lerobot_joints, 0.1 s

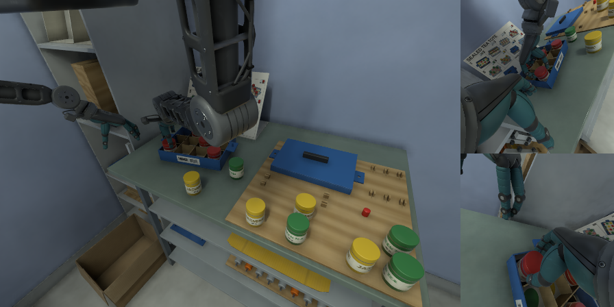R joints 7 3 -52 78 -1 -44 13, 389 98 77, 1 -1 -100, 75 66 0, 48, tips 15 15 124, 24 78 125, 6 77 125, -10 43 56. L joints -27 48 -20 111 45 -32 -23, 303 246 114, 0 0 -100, -71 71 0, 96, tips 15 12 123, 21 -106 124, 4 -106 125, -13 -107 122. Torso joints 611. Base. Camera -242 -350 532, 77 23 -59, 26 -97 -5
{"right_j1.pos": 7.1, "right_j2.pos": 2.8, "right_j3.pos": -52.0, "right_j4.pos": 77.7, "right_j5.pos": -1.1, "right_j6.pos": -43.7, "right_j7.pos": 12.7, "right_grip.pos": 50, "right_thumb_x.pos": 15.4, "right_thumb_y.pos": 14.6, "right_thumb_z.pos": 124.3, "right_index_x.pos": 23.8, "right_index_y.pos": 77.5, "right_index_z.pos": 125.2, "right_middle_x.pos": 6.2, "right_middle_y.pos": 76.8, "right_middle_z.pos": 125.4, "right_ring_x.pos": -9.9, "right_ring_y.pos": 42.8, "right_ring_z.pos": 55.6, "left_j1.pos": -26.7, "left_j2.pos": 47.8, "left_j3.pos": -20.1, "left_j4.pos": 111.4, "left_j5.pos": 45.3, "left_j6.pos": -31.9, "left_j7.pos": -23.4, "left_grip.pos": 100, "left_thumb_x.pos": 15.1, "left_thumb_y.pos": 12.0, "left_thumb_z.pos": 123.1, "left_index_x.pos": 21.1, "left_index_y.pos": -105.7, "left_index_z.pos": 124.2, "left_middle_x.pos": 4.0, "left_middle_y.pos": -106.2, "left_middle_z.pos": 125.3, "left_ring_x.pos": -12.5, "left_ring_y.pos": -106.9, "left_ring_z.pos": 121.5, "t1.pos": 610.7, "forward.pos": 0.0, "left.pos": 0.0, "turn_left.pos": 0.0}

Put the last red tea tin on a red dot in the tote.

{"right_j1.pos": 7.2, "right_j2.pos": 2.6, "right_j3.pos": -52.0, "right_j4.pos": 76.4, "right_j5.pos": -1.3, "right_j6.pos": -42.6, "right_j7.pos": 12.7, "right_grip.pos": 34, "right_thumb_x.pos": 16.3, "right_thumb_y.pos": 29.6, "right_thumb_z.pos": 122.2, "right_index_x.pos": 22.9, "right_index_y.pos": 70.1, "right_index_z.pos": 124.2, "right_middle_x.pos": 6.2, "right_middle_y.pos": 69.2, "right_middle_z.pos": 123.8, "right_ring_x.pos": -9.9, "right_ring_y.pos": 42.0, "right_ring_z.pos": 56.1, "left_j1.pos": -26.7, "left_j2.pos": 47.8, "left_j3.pos": -20.1, "left_j4.pos": 111.3, "left_j5.pos": 45.3, "left_j6.pos": -31.9, "left_j7.pos": -23.4, "left_grip.pos": 100, "left_thumb_x.pos": 15.0, "left_thumb_y.pos": 12.0, "left_thumb_z.pos": 123.1, "left_index_x.pos": 21.1, "left_index_y.pos": -105.6, "left_index_z.pos": 124.2, "left_middle_x.pos": 4.0, "left_middle_y.pos": -106.2, "left_middle_z.pos": 125.3, "left_ring_x.pos": -12.6, "left_ring_y.pos": -106.9, "left_ring_z.pos": 121.5, "t1.pos": 610.8, "forward.pos": 0.0, "left.pos": 0.0, "turn_left.pos": 0.0}
